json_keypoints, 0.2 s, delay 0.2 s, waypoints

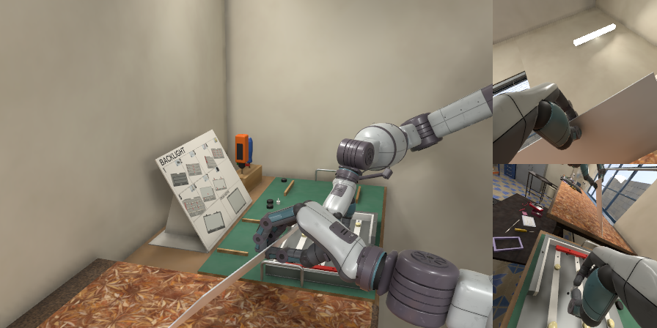R 556 49 47, 0 0 -100, 39 92 0, 0, tips 24 43 133, 27 70 136, 9 54 81. L 622 520 252, 84 -22 -50, -48 12 -87, 0, tips 22 -46 152, 29 -62 153, 5 -63 153. Base. Camera 444 1195 599, 30 -91 -28, -95 -31 -1
{"right": {"points": [556.1, 48.4, 166.6, 552.6, 39.4, 46.6, 560.3, 57.9, 46.6], "thumb": [23.8, 43.0, 133.2], "index": [27.1, 70.5, 135.5], "middle": [9.0, 54.2, 80.8]}, "left": {"points": [521.8, 545.7, 311.5, 617.5, 520.8, 242.9, 627.2, 518.3, 260.2], "thumb": [21.9, -45.8, 151.6], "index": [29.2, -62.0, 152.8], "middle": [4.9, -63.2, 152.6]}, "base": [0.0, 0.0, 0.000]}

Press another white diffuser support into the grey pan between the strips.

{"right": {"points": [556.6, 49.8, 163.4, 552.5, 40.5, 43.4, 560.2, 59.0, 43.4], "thumb": [24.8, 46.1, 132.2], "index": [28.1, 67.5, 134.5], "middle": [9.0, 55.0, 82.8]}, "left": {"points": [522.3, 547.5, 312.0, 617.6, 521.2, 243.1, 627.3, 518.7, 260.4], "thumb": [28.9, -70.8, 141.6], "index": [28.8, -41.7, 141.9], "middle": [6.4, -53.8, 147.0]}, "base": [-0.5, -0.3, 0.000]}
